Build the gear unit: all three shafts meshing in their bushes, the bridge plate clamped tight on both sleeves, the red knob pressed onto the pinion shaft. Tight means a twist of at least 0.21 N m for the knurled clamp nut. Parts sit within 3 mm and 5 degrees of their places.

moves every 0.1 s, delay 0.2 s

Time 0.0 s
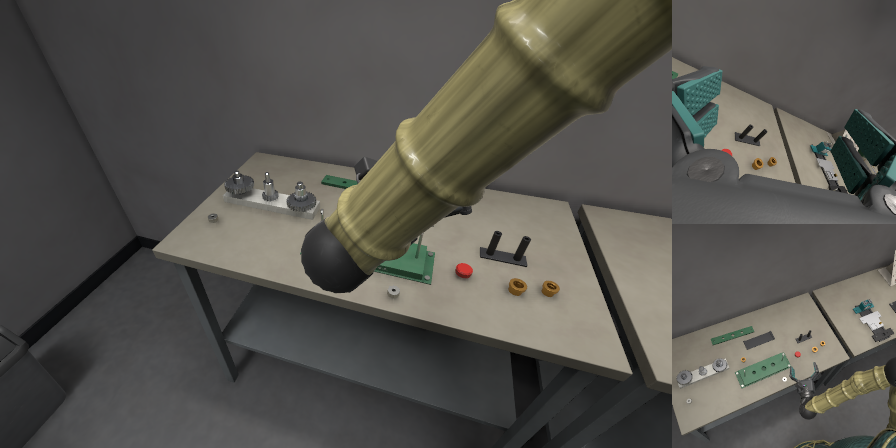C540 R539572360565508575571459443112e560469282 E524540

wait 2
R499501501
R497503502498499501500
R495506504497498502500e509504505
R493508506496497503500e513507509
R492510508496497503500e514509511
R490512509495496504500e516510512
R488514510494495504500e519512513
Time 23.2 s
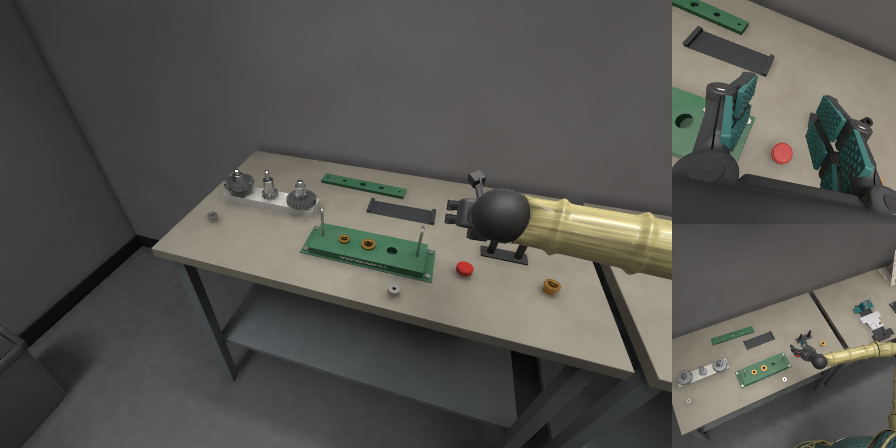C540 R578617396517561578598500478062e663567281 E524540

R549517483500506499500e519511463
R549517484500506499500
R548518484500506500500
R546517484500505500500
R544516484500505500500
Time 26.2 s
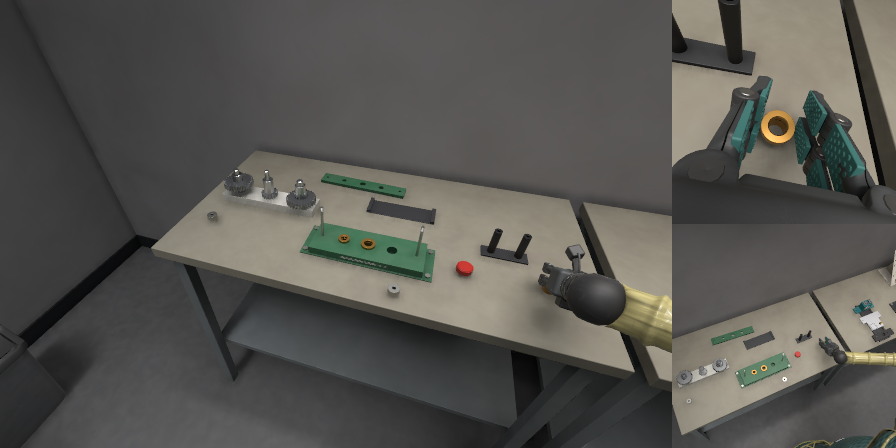C540 R633651380533560573591501458035e679584245 E524540

R497481501500499499500
R487475504500498499500
R475472508500496500500
R464473513499495500500
R457475516500495500500e491490529
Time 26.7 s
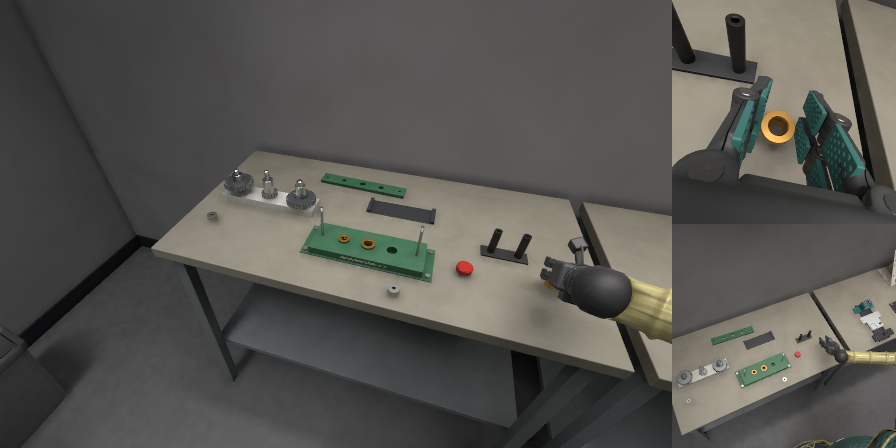C540 R631644381533559574591501459035e679580245 E524540

R453478516500495500500e489493532
R453479516500495500500e489492531
R453478516500494500500e487490532
R453479516500494500500e486489532
R453478516500495500500e483488535
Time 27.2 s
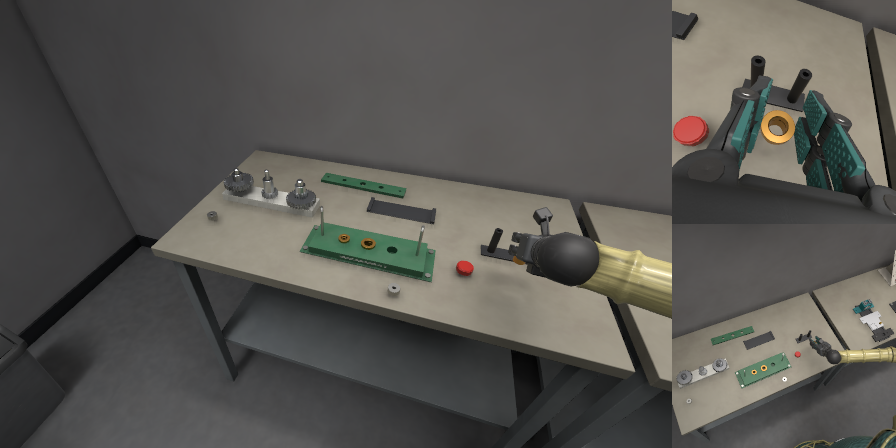C540 R609631389526560576595501468035e674574260 E524540

R453479516500495500500
R453479516501494500500
R453480516501494500500
R453479516500494500500
R453479516500495500500
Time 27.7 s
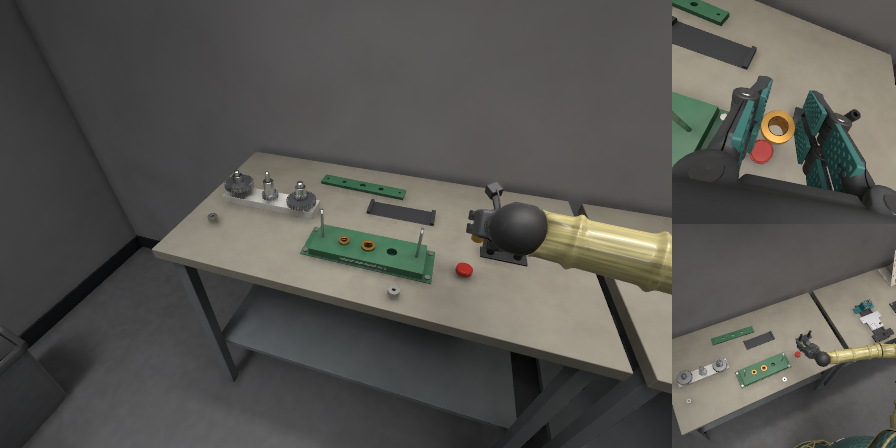C540 R584622397518560578597500478035e665570278 E524540

R453479515500495500500e475490531
R453482515500494500500
R452487516500493500500
R451494517501492500500
R458513514501492500500
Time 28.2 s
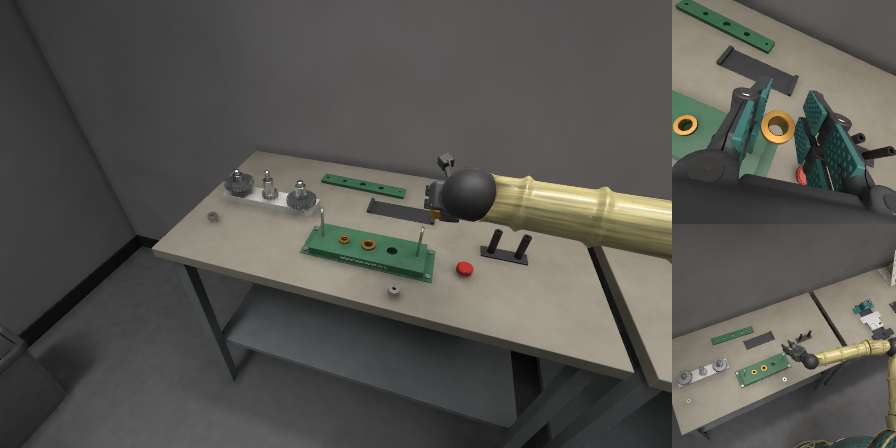C540 R558610406510560579599500487035e652563295 E524540

R468531510500492501500
R483544506500492501500e496530508
R494549502500493500500e503534501
R500548499501495500500
R501541499501496500500
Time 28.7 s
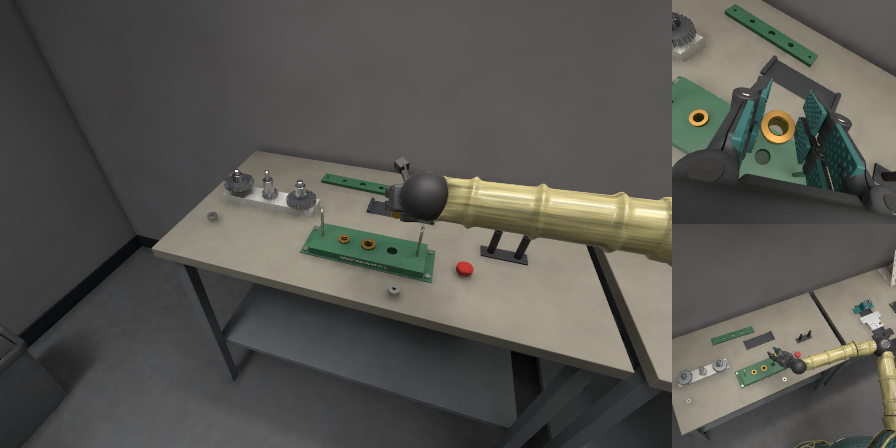C540 R539620413498560580600501502035e641568307 E524540

R501530499
R500520499
R499509499
hold
R500500499
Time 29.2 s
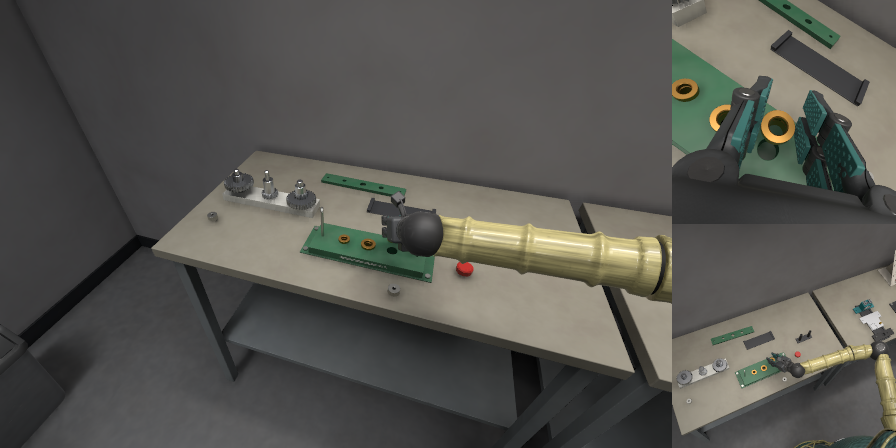C540 R539639413494559580600500507035e642580306 E524540

hold
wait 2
R500504495499500500500
R501508490
R501510491
R500510496
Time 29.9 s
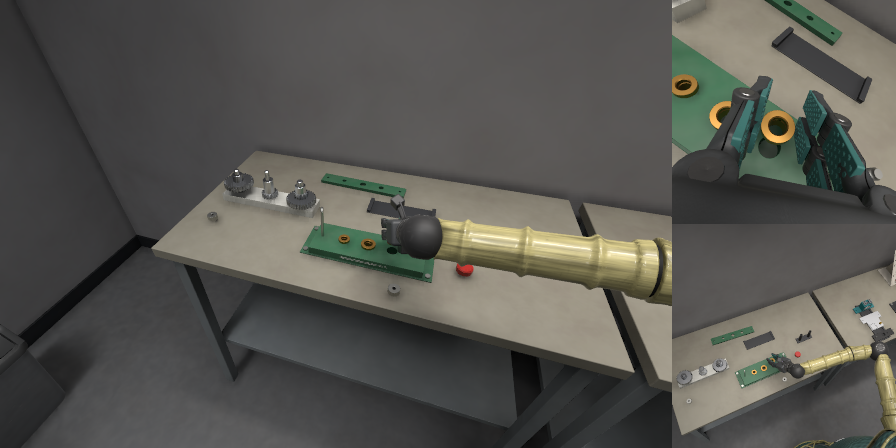C540 R539640412494560580600500507035e643581306 E524540

R500509499499500500500
R500508499
R500508499
R500510500
R500510500
